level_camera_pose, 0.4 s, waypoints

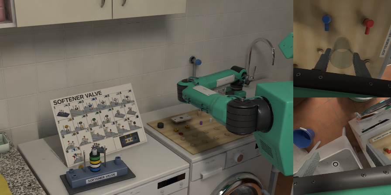R 821 653 1760, 0 100 0, -97 0 -26, 110. L 489 787 1844, 0 100 0, 47 0 -88, 51. Base. Camera 869, 1 37 93, 100 -2 0
R705663690500600500403500474110 L622697711500600500547500412051 B500500500

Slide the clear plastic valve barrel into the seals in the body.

L600674693500600500547500412040
